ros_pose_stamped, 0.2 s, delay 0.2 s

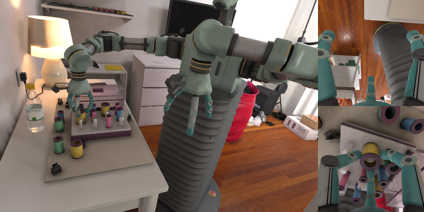R 505 -379 110, 1 2 -100, -73 -68 -2, 41, tips 0 -29 146, 25 14 146, -24 13 146. L 443 92 268, 0 0 -100, 0 -100 0, 142, tips 0 82 147, 71 -41 147, -71 -41 147. Base. Camera 950 280 553, -77 -46 -45, -56 81 14
right_pose: {position: {x: 0.5052, y: -0.3794, z: 0.1103}, orientation: {x: -0.917, y: 0.399, z: -0.001, w: 0.009}}
right_gripper: {position: 0.0408}
right_thumb: {thumb_x: 0.0000, thumb_y: -0.0295, thumb_z: 0.1457}
right_index: {index_x: 0.0248, index_y: 0.0137, index_z: 0.1459}
right_middle: {middle_x: -0.0241, middle_y: 0.0132, middle_z: 0.1458}
left_pose: {position: {x: 0.4433, y: 0.0924, z: 0.2680}, orientation: {x: -1.000, y: 0.000, z: 0.001, w: 0.001}}
left_gripper: {position: 0.1421}
left_thumb: {thumb_x: 0.0000, thumb_y: 0.0820, thumb_z: 0.1466}
left_index: {index_x: 0.0711, index_y: -0.0410, index_z: 0.1465}
left_middle: {middle_x: -0.0711, middle_y: -0.0410, middle_z: 0.1465}
base: {forward: 0.0000, left: 0.0000, turn_left: 0.000}

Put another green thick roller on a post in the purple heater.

right_pose: {position: {x: 0.5180, y: -0.3888, z: 0.1502}, orientation: {x: -0.934, y: 0.358, z: -0.002, w: 0.010}}
right_gripper: {position: 0.0496}
right_thumb: {thumb_x: 0.0000, thumb_y: -0.0332, thumb_z: 0.1457}
right_index: {index_x: 0.0286, index_y: 0.0164, index_z: 0.1460}
right_middle: {middle_x: -0.0281, middle_y: 0.0159, middle_z: 0.1458}
left_pose: {position: {x: 0.4431, y: 0.0925, z: 0.2682}, orientation: {x: -1.000, y: 0.000, z: 0.000, w: 0.000}}
